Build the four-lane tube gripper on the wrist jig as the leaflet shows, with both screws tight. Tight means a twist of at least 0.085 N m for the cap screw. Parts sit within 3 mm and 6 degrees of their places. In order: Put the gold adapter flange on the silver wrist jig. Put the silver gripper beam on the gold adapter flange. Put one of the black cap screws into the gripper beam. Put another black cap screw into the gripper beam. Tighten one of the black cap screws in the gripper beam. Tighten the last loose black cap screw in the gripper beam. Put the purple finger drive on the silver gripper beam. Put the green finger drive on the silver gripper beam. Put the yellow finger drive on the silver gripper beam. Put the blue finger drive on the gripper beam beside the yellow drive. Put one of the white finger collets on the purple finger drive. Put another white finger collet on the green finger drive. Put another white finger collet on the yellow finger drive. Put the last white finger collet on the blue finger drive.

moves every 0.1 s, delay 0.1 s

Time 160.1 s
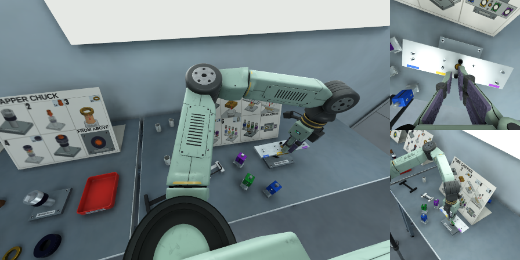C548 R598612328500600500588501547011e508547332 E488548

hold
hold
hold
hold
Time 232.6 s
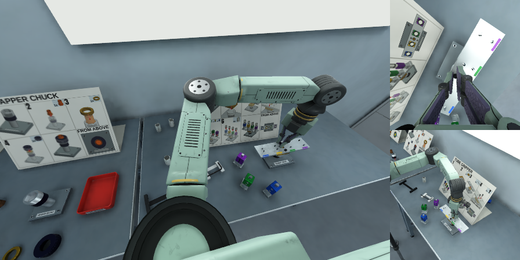C548 R596612336500600500558500419006e506558335 E488548

R501500500500550500500
R501500500500550500500
R501500500500552500500
R501500500500551500500
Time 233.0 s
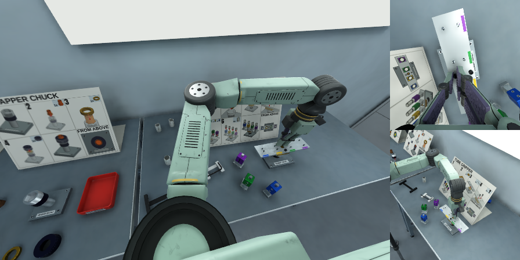C548 R597612336500600500479500402006e507561336 E488548

R501500500500551500500
R501500500500551500500
R500500500500551500500
R500500500500552500500
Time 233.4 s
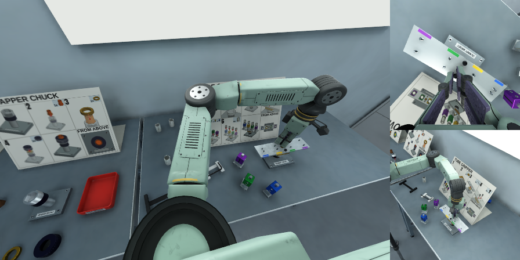C548 R597612336500600500424500435006e507563336 E488548

R500500499500552500500e502509501
R500500499500547500500
R500500499500530500500
R500500500500511500500
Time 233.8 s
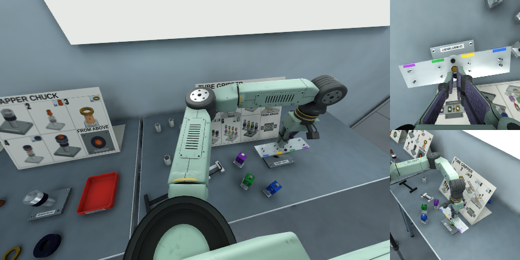C548 R597612336500600500400500503006e508566336 E488548

hold
hold
R500500500500500500500
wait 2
R500500500500500500505
hold
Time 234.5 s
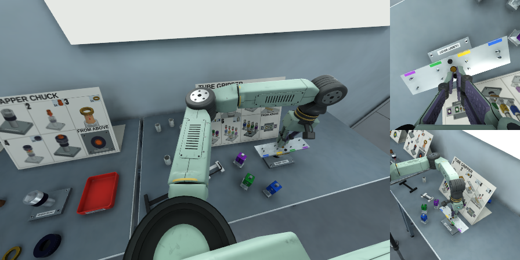C548 R597612336500600500401500513006e508566337 E488548

hold
hold
R500499500500489500500
R500499500500469500500
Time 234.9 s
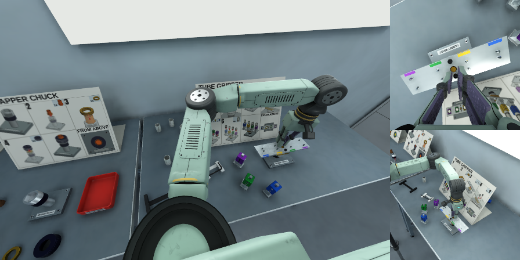C548 R597612336500600500401500514011e508566337 E488548

R500499501500454500500
R500500501500450500500
R500500501500448500500
R500500500500448500500
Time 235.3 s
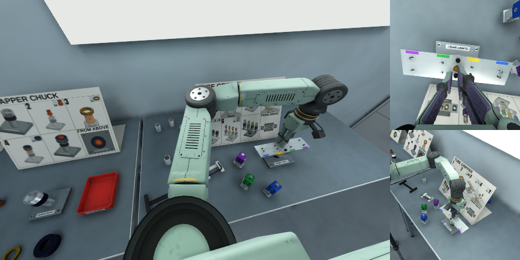C548 R597612336500600500414500449011e507563336 E488548

R499500500500449500500
R499500500500450500500e498497500
R499500500500450500500
R500500500500449500500
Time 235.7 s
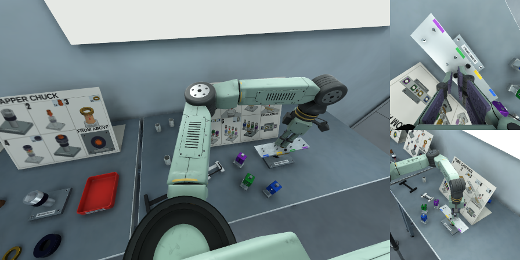C548 R597612336500600500462500407011e507562336 E488548

R499500500500449500500
R499500500500449500500
R499500500500449500500
R500500500500448500500
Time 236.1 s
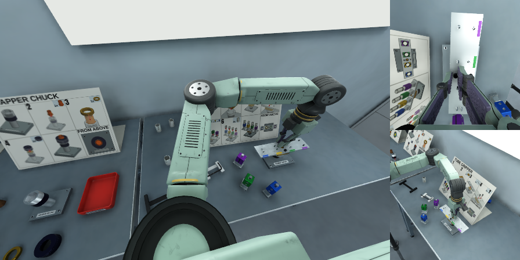C548 R596612336499600500536500407011e506559335 E488548

R500500500500448500500
R500500500500448500500
R500500499500449500500e498493498
R499499499500450500500
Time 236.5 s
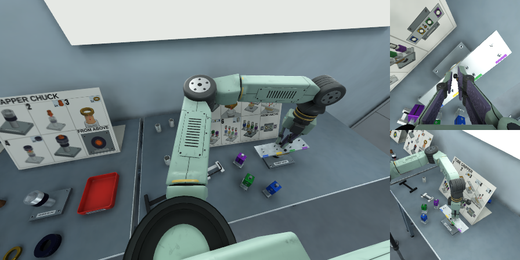C548 R596612336500600500590500457011e506555335 E488548

R500499499500449500500
R500499500500448500500
R500500500500460500500
R500500500500481500500
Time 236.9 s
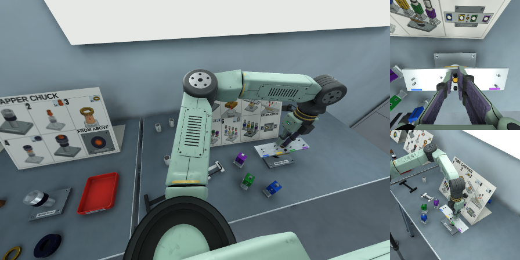C548 R596612336500600500593500537011e506550333 E488548

hold
hold
R500500500500500500495
R500501500
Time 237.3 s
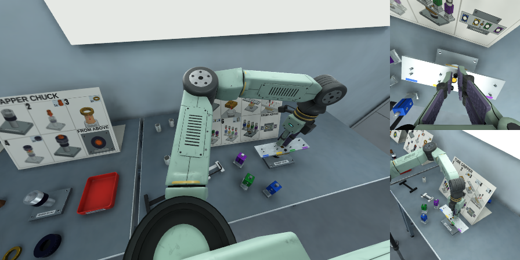C548 R596612336500600500589500546011e506549333 E488548

hold
hold
hold
hold
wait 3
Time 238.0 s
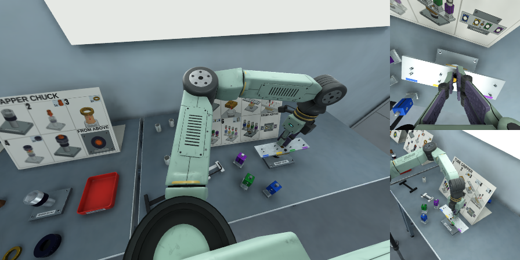C548 R596612336500600500589500546006e506549333 E488548

hold
R500501500500519500500
R500501500500538500500
R500501501500546500500
R500501501500548500500
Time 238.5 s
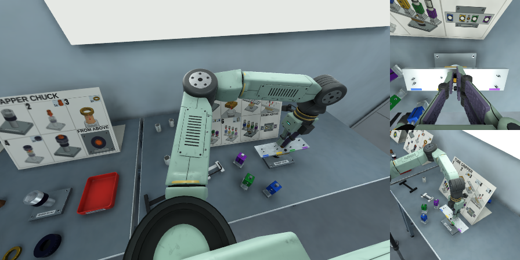C548 R596612336500600500599500514006e506551333 E488548

R500501501500548500500
R500501501500546500500e500513503
R500501500500547500500
R500501500500547500500
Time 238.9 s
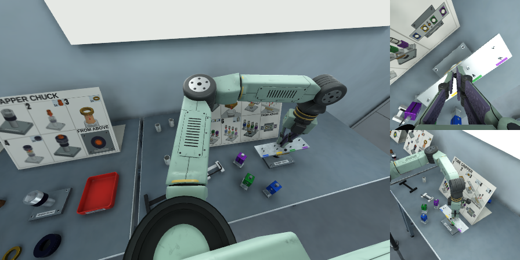C548 R596611336500600500585500447006e506555335 E488548

R501501500500546500500
R501501500499547500500
R501501500499547500500
R501501500500546500500
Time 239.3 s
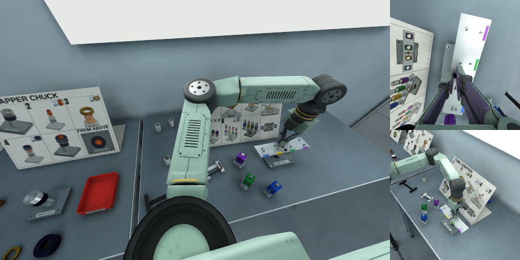C548 R596611336500600500525500403006e506559336 E488548

R501501500500547500500
R501501500500547500500
R501501500500547500500
R501501500500547500500
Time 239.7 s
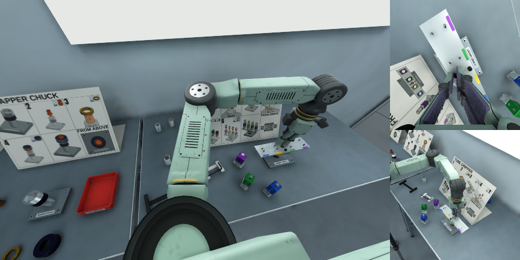C548 R597611336500600500466500406006e507561336 E488548

R501501500500546500500
R500502500500547500500
R500501500500547500500
R500501500500547500500
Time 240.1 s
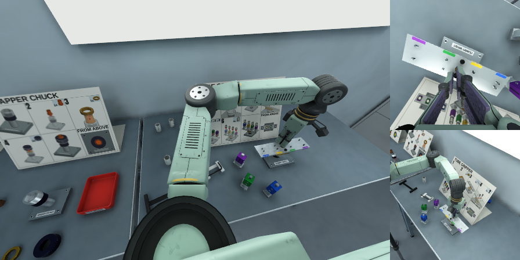C548 R597611336500600500414500449006e507563336 E488548

R500501500500546500500
R500501500500543500500e502509501
R500501500500527500500
hold
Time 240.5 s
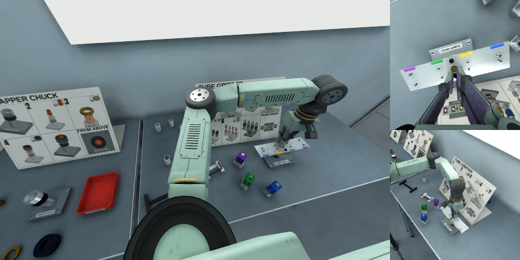C548 R597611336500600500400500510005e508565337 E488548

hold
R500501500500500500500
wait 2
R500501500500500500506
hold
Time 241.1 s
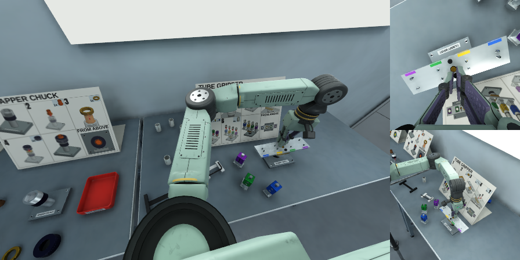C548 R597611336501600500401501514005e508566337 E488548

hold
hold
R500500500500488500500
R500499500500468500500
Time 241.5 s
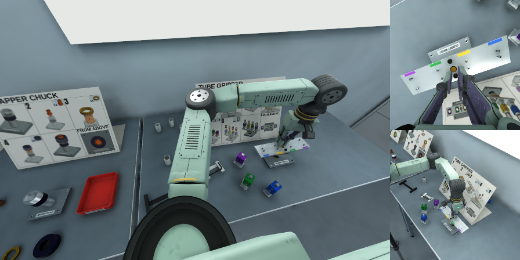C548 R597612336501600500401501512012e508566337 E488548

R500499501500454500500
R500499501500450500500
R500499500500450500500
R500500500500449500500
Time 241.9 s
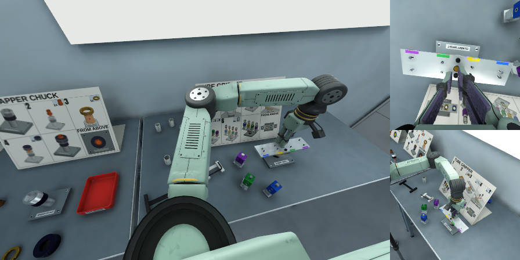C548 R597611336500600500409500457012e507564336 E488548

R500500500500448500500
R499500501500449500500
R499500500500448500500e499496500
R500500500500450500500
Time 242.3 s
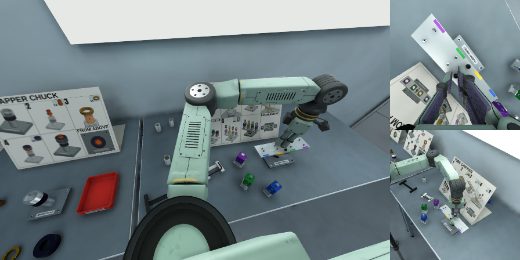C548 R597611336500600501464500407012e507561336 E488548

R500500500500450500500
R499500500500449500500
R499499500500448500500
R499500499500449499500
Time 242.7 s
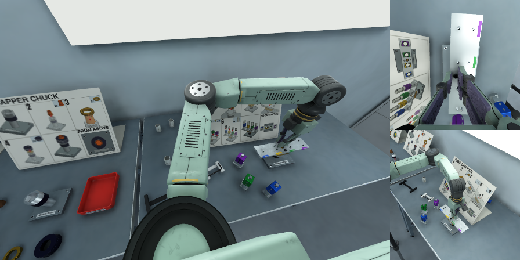C548 R596612336499600500536501407012e507559336 E488548

R499500500500450500500
R499500500500449500500
R501500499500448500500
R500500499500449500500
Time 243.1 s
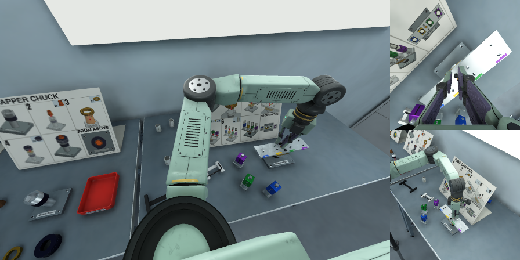C548 R596612336500600500590500456012e506555335 E488548

R500499500500450500500
R500500500500450500500e499493497
R500500499500460500500
R500500499500480500500
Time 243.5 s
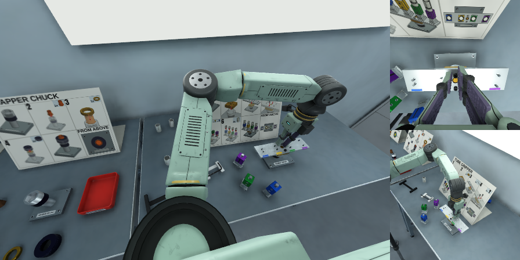C548 R596612336500600500596500529012e506551333 E488548

R500499500
hold
R500500500500500500500
hold
R500500500
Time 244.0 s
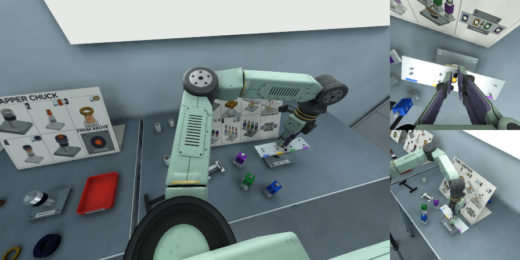C548 R596611336500600500589500546012e506549333 E488548

R500501500500500500494
hold
hold
hold
hold
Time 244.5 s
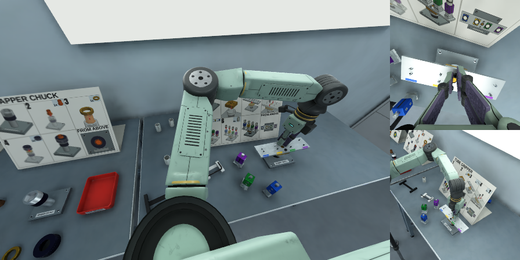C548 R596611336500600500589500546007e506549333 E488548

hold
hold
hold
hold
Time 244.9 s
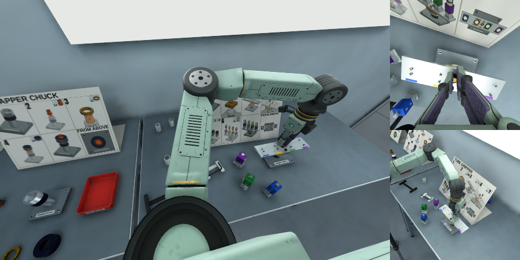C548 R596611336500600500589500546006e506549333 E488548

hold
hold
hold
R500500500500519500500
R500500501500538500500
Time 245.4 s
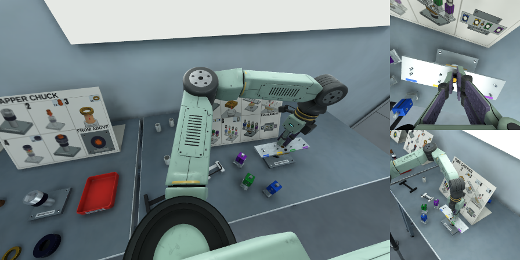C548 R596611336499600500590500544006e506549333 E488548

R500500501499547500500
R500500501499546500500
R500500500500546499500
R500500500500546499500
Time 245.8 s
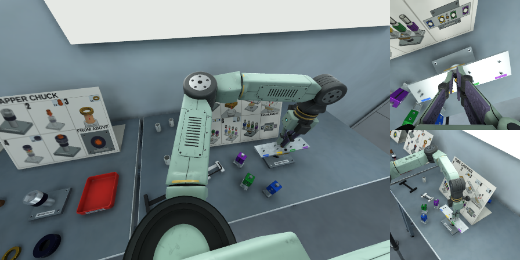C548 R596611336499600500598501479006e506553334 E488548

R501500500500547500500
R501500500500546500500
R501500500500547500500
R501500500500547500500
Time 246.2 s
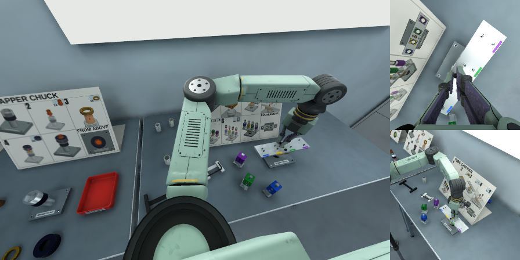C548 R596611336500600500563500422005e506556335 E488548

R501500500500547500500
R501500500500546499500
R501500500500546499500
R501500500500546500500
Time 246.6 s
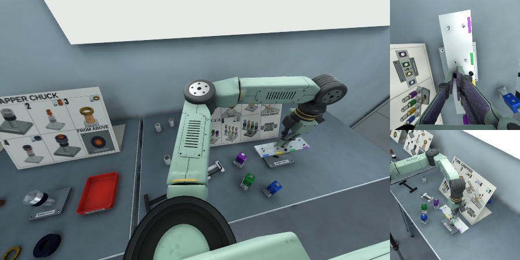C548 R597611336500600500498500400005e507559336 E488548

R500500500500546500500e502510502
R500500500500546500500
R500500499500546500500
R500500499500546500500
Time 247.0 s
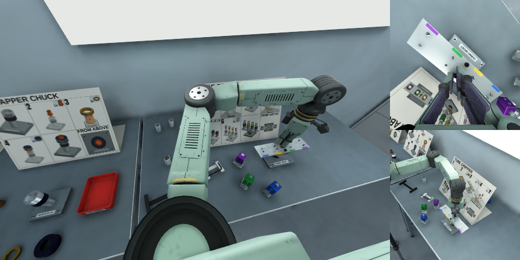C548 R597612336500600501436501423005e507563336 E488548

R500500499500546500500
R501500499500546500500
R501500499500546501500
R500500500500543501500
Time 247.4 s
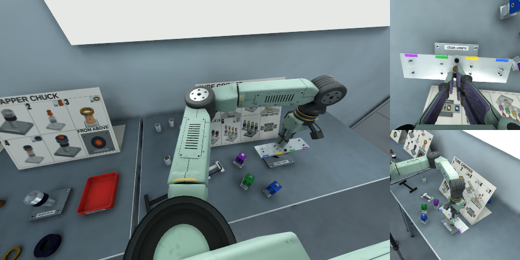C548 R597612336500600500401500490005e508565336 E488548

R500500500500527500500
hold
hold
R500500500500500500500
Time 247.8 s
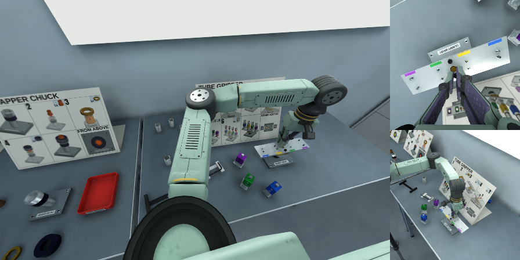C548 R597612336500600500401500514005e508566337 E488548

hold
hold
R500500500500500500506
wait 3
R500500500500489500500
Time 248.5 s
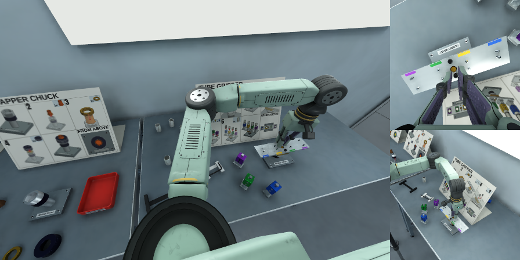C548 R597612336500600500401500514012e508566337 E488548

R500500500500469500500
R500499501500454500500e500498500
R500499501500449500500
R500500501500449500500
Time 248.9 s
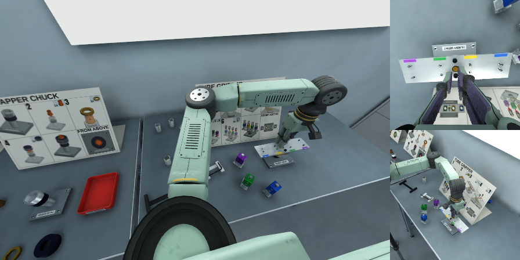C548 R597612336500600500403500475012e508565336 E488548

R500500501500448500500
R500500500500449500500
R499501500500449500500
R499500500500449500500
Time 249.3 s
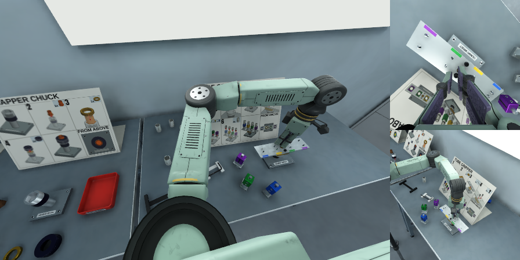C548 R597612336500600500446500416012e507563336 E488548

R499500500500449500500
R500500500500449500500
R499500500500450500500
R499499500500449499500e498495499
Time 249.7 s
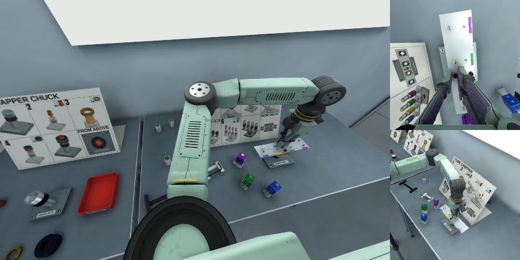C548 R597612336499600500527500404012e507559335 E488548

R499500499500448499500
R500500499500449500500
R500500500500449501500
R500500500500449500500
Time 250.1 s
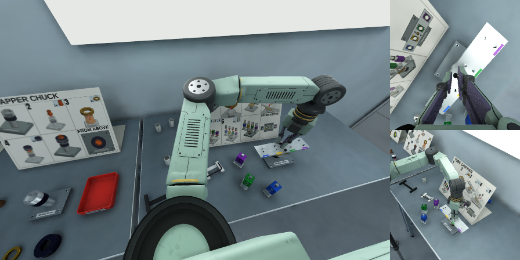C548 R596612336500600500580500440012e506557335 E488548

R500500499500449500500
R499500499500448500500
R500499499500448500500
R500500500500461500500
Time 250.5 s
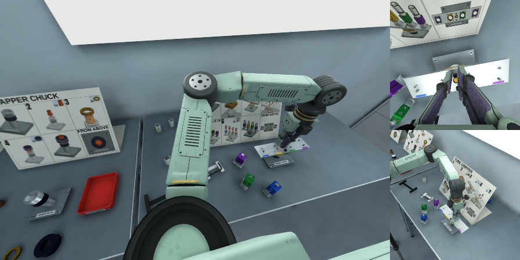C548 R596612336500600500599500512012e506552334 E488548

R501500500500480500500
R500500500
hold
hold
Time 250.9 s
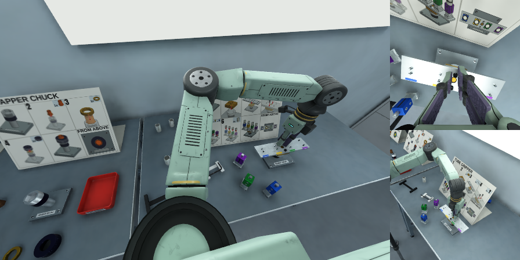C548 R596612336499600500589501546012e506549333 E488548

R500500500500500500494
R500501500
hold
hold
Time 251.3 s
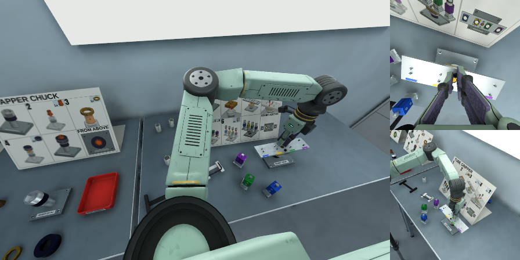C548 R596612336500600500589500546007e506549333 E488548

hold
hold
hold
hold
